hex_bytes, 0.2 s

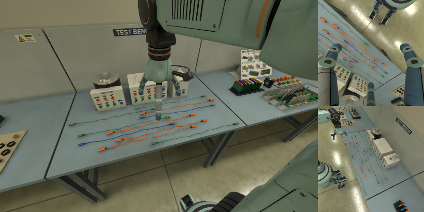R 0 274 341, 0 100 1, -88 0 -47, 142, tips 0 -82 147, 71 41 147, -71 41 147. Base. Head -28 42. Camera 687, 0 67 74, 100 0 0

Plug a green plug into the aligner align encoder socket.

800800800800800800000800800800800800800800800800A31847759800800
